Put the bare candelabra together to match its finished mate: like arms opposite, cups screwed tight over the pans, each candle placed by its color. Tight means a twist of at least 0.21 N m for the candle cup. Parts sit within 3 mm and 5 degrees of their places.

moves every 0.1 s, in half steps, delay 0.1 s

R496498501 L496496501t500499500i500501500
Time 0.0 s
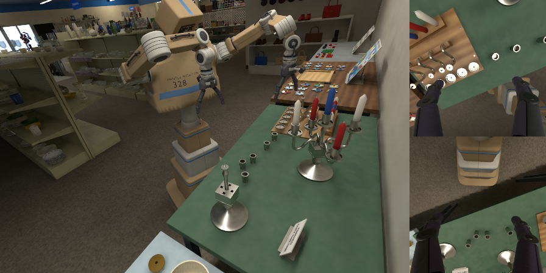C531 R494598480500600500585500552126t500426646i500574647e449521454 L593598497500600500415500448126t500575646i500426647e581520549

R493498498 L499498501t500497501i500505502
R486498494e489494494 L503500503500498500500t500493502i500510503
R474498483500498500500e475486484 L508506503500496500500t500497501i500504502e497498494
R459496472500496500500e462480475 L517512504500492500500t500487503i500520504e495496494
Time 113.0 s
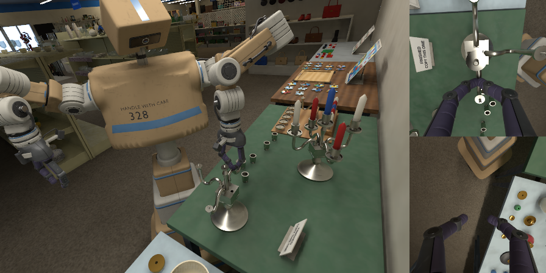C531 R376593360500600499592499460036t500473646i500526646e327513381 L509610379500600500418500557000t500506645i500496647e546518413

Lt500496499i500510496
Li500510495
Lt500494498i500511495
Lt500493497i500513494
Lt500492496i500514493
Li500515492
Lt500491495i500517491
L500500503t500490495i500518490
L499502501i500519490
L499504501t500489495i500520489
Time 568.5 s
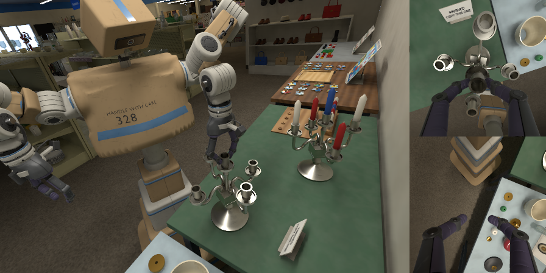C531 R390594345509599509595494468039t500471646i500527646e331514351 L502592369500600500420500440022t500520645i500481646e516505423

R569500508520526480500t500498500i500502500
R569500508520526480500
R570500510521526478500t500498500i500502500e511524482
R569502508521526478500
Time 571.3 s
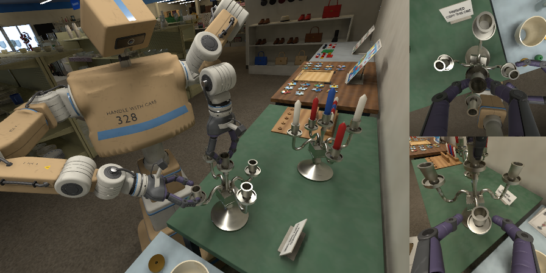C531 R476612357579555527532500405055t500464646i500535646e367557335 L502592369500600500420500440022t500520645i500481646e516505423

hold
hold
R501498499t500502500i500497500 L500496503
R504498499t500508499i500489498
R504500499t500504500i500495500 L500498503
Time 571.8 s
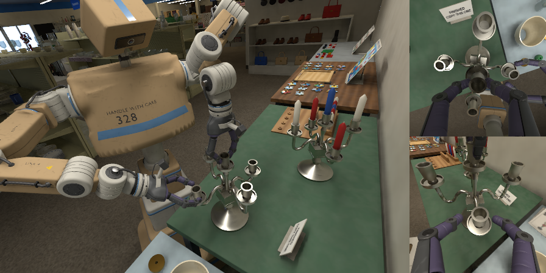C531 R477613357579555527532500405054t500464646i500535646e367557335 L502592369500600500420500440022t500520645i500481646e516505423

R503500500t500504501i500496501
Rt500503501i500498501 L500498503
Rt500501500i500500501
Rt500508498i500487497
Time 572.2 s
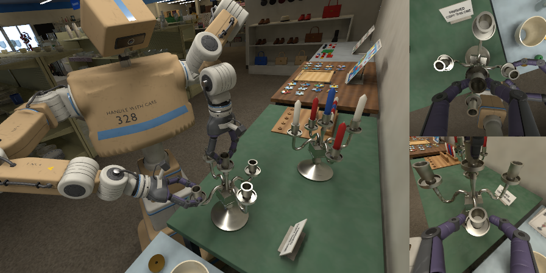C531 R478613356579555527532500405042t500470646i500529646e368558335 L502592369500600500420500440022t500520645i500481646e516505423

Rt500501500i500499500
Rt500506499i500492498
Rt500503501i500498501
Ri500497501
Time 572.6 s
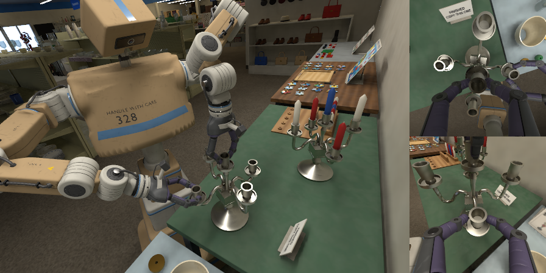C531 R478613356579555527532500405032t500474645i500523646e368558335 L503592369500600500420500440022t500520645i500481646e516505423

Rt500503501i500498501
Rt500504500i500502500
Rt500501500i500498500
Rt500503499i500493498
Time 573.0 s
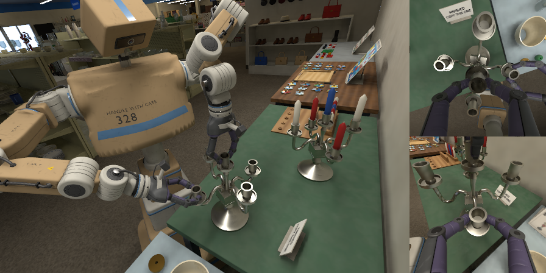C531 R478613356579555527532500405027t500479646i500522647e368558335 L503592369500600500420500440022t500520645i500481646e516505423

Rt500506498i500486496
Rt500508497i500486495
Rt500509497i500487496
R501496499500498500500 L500498503500498500500
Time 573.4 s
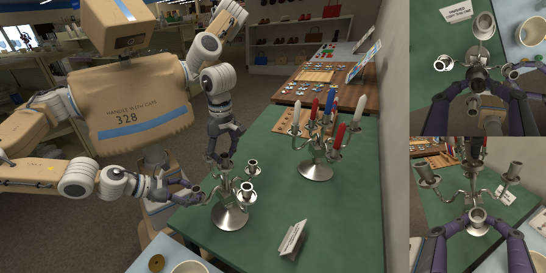C531 R478613356579555527532500405024t500479646i500520646e368558335 L503592369500600500420500440022t500520645i500481646e516505423

R502496496500494500500 L500498503500496500500
R505496493500490500500i500487496e510508502 L500498503500492500500
R506498489500488500500e513512502 L500498503499490499500
R508500488500486500500e520508504 L500498503499490499500
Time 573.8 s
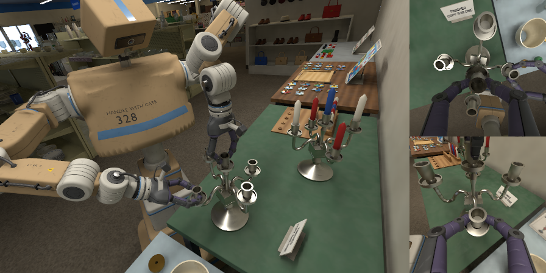C531 R478613355578555531537500407024t500479646i500519646e369558335 L503592369500600501422500437022t500520645i500481646e516505422

R509498486500484500500e525502504 L500498503500490500500
R509498486500484500500 L500498503500488500500
R508500485500482500500 L500498503500488500500
R511500485500482500500 L500498503500488500500
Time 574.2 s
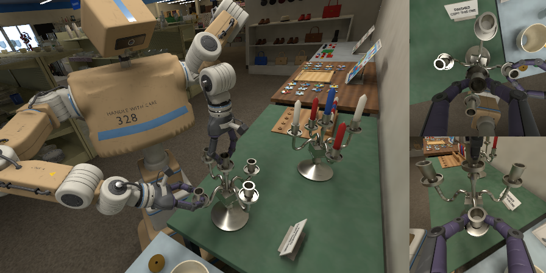C531 R480613353574554540548501412024t500478646i500518646e373559336 L503592369500600500427500431022t500520645i500481646e516506422

R511500485499484501500i500490497 L500498503500488500500
R512500484499484501500 L500498503500486500500
R514498485497484500500 L498498504500488500500
R514500485499484499500 L498498504500488500500
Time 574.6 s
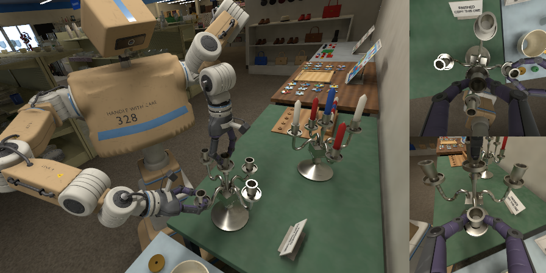C531 R482613350567554550559501419024t500476646i500517646e381557337 L503592369500600500434500425022t500520645i500481646e516506422

R514500485500484500500 L498498504500488500500
R514500485499484501500t500512496i500493497 L498498504500488500500
R515500487497484500500 L498498504500488500500
R515500487497486500500 L498498504501490501500
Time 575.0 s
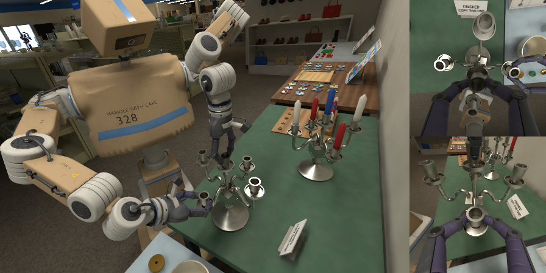C531 R485613348561554558569501427024t500475647i500516645e392556341 L503592369500600500440500420022t500520645i500481646e517507422

R513498488497488500500i500494498 L498498504501492501500
R510498491499492499500 L498498504500494500500
R504498496497494500500i500495499 L498498504500494500500
R501498499497496500500
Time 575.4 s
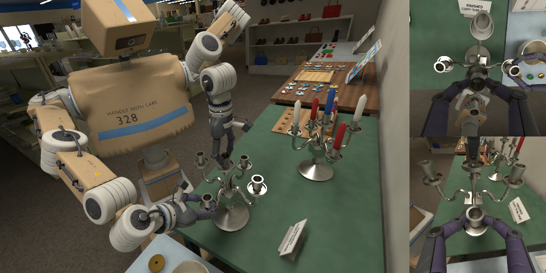C531 R487613345556554563575501433024t500475646i500516645e405559350 L503592368500600500445500416022t500520645i500481646e517507422

R499498501i500494498
hold
Ri500492497
hold
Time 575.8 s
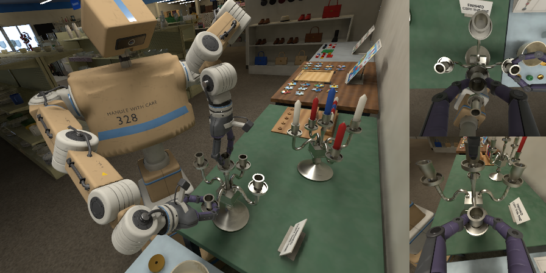C531 R488613345554554564576500435024t500477646i500518646e409562353 L503592368500600500446500416022t500520645i500481646e517507422

hold
L497498505500508500500
L497498505500514500500
L497498505500516500500
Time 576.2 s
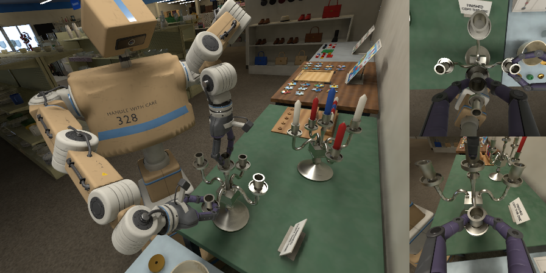C531 R488613345555554564576500435024t500477646i500518646e409562353 L503592368500600500444500417022t500520645i500481646e517507422

L496498504500516500500
L496498504500518500500
L497498505500518500500
L498498504500518500500
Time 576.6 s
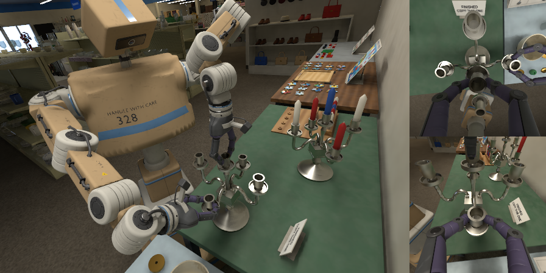C531 R488613345555554564576500435024t500477646i500518646e409562353 L503592368500600500436500423022t500520645i500481646e517507422

L498498504500516500500
L497498503500518500500
L497498503500518500500
L496498504500514500500
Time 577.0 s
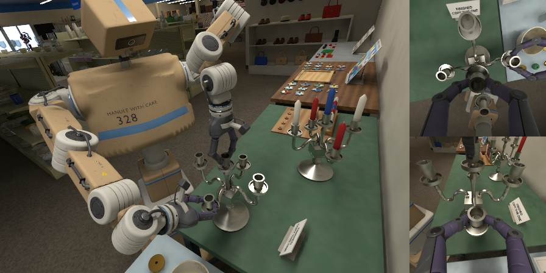C531 R488613345555554564576500435024t500477646i500518646e409562353 L503592368500600500428500430022t500520645i500481646e516506423

L498498504500510500500
L498498504500508500500
L498498504500506500500
L498498504500506500500
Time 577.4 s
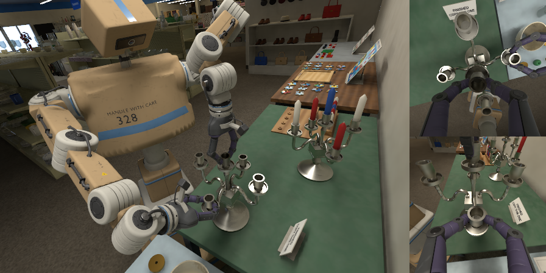C531 R488613345555554564576500435024t500477646i500518646e409562353 L503592369499600500425500434022t500520645i500481646e516506423

L499498501500508500500
L500498500500510500500
L500498500499512499500
L499498501499514499500
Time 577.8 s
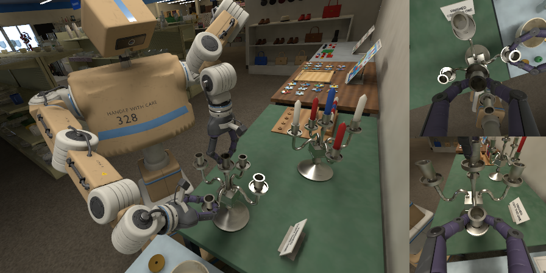C531 R488613345555555563576500435024t500478646i500519646e409562353 L503592369499600500421500439022t500520645i500481646e516506423

L499498501500516500500
L500498500500516500500
L500498500500516500500
L500498500500516500500
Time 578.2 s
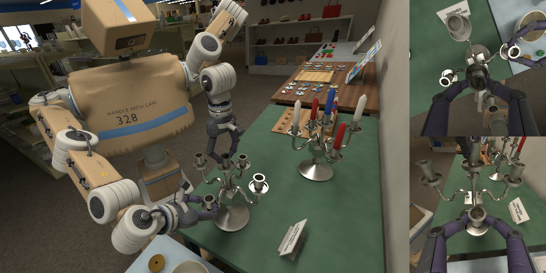C531 R488613345555555563576500434024t500478646i500519646e409562353 L503592369500600501415500447021t500519645i500482646e515505423

L499498499499516501500
L499498499497516500500
L499498499499516499500
L499498499500516500500
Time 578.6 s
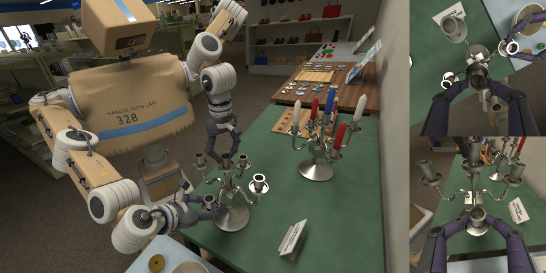C531 R488613345555555563575500434024t500478646i500519646e409562353 L503592369500600500410500456021t500519645i500482646e515505423

L499498499500516500500
L500498497497514500500
L499496496497510500500
hold
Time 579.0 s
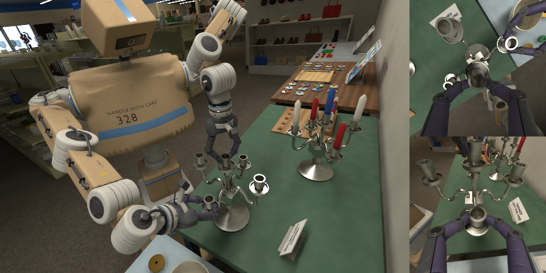C531 R488613345555555563575500434024t500478646i500519646e409562353 L503592370500600501406500465018t500518645i500483645e515505423

L499496496500504500500e500508492
L499496496499506499500e503508492
L499498496497506500500
L497498497499510501500
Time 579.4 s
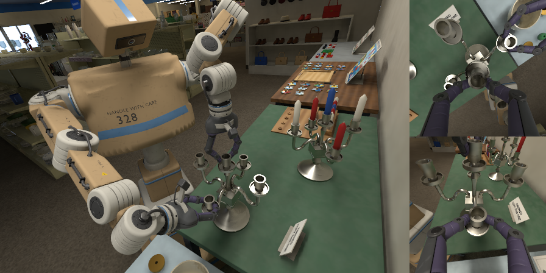C531 R488613345555555563575500434024t500479646i500519646e409562353 L503592369500600501405500468017t500517645i500484645e515505423

L497496497499512501500
L497496494499514499500
L497498494499514499500
hold
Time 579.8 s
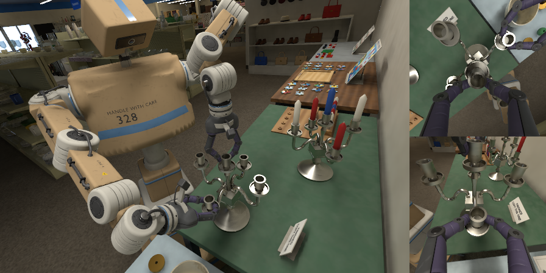C531 R488613345555555563575500434024t500479646i500519646e409562353 L503592370500600501403500476016t500517644i500484645e516505423

L497498497499506501500
Ri500488497
hold
L496496496
